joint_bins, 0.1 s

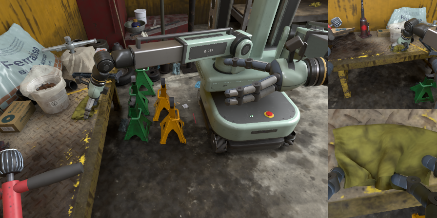R joints 68 97 183 -14 -73 121, 262 -837 470, -6 -46 -88, -99 12 1, 81, tips 0 -59 145, 12 58 146, -12 19 144. L joints -29 106 244 76 -81 19, 540 -370 760, -27 -95 -18, -96 28 0, 126, tips 0 75 145, 12 -74 147, -12 -74 147. Torso joints 106. Camera 916 -546 1024, -73 3 -68, 8 100 -4

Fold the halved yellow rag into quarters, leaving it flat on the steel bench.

128 128 127 128 128 128 162 128 128 128 128 128 128 128 128 128 128 128 128 128 128 128 255 128 128 128 128 128 128 128 128 128 128
